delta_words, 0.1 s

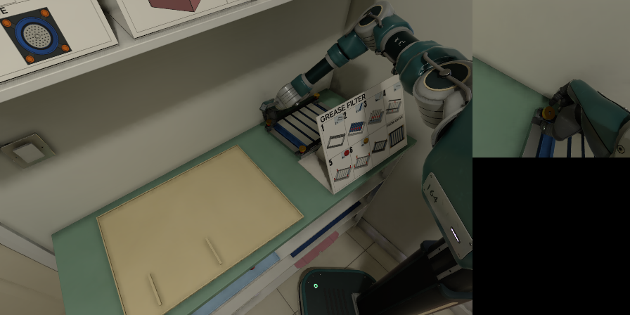R 93 745 841, 0 100 0, -48 0 88, 22, tips 15 21 124, 15 73 126, 6 44 74, -10 40 66, -22 39 60. Base. Camera 1649, -5 76 65, 100 7 0

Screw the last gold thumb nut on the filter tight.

R right 0 tipaway 0 close 4t499504500i500494500m500500500r500500500l500500500
